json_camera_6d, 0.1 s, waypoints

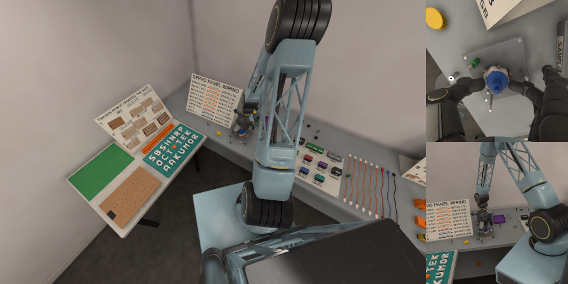R 210 -78 1045, 0 56 83, 80 -50 33, 43, tips 0 -35 157, 30 100 174, 0 32 160, -30 94 176. Base. Camera 872, 0 -56 -83
{"arm": {"position": [0.210, -0.078, 1.045], "rotation": [-0.598, -0.665, 0.447, 0.801, -0.496, 0.334], "gripper": 0.043, "thumb": [0.000, -0.035, 0.157], "index": [0.030, 0.100, 0.174], "middle": [0.000, 0.032, 0.160], "ring": [-0.030, 0.094, 0.176]}, "base": [0.000, 0.000, 0.000]}

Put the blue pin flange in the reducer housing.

{"arm": {"position": [0.210, -0.081, 1.039], "rotation": [-0.592, -0.669, 0.450, 0.806, -0.492, 0.329], "gripper": 0.045, "thumb": [0.000, -0.037, 0.159], "index": [0.030, 0.101, 0.174], "middle": [0.000, 0.031, 0.160], "ring": [-0.030, 0.094, 0.176]}, "base": [0.000, 0.000, 0.001]}
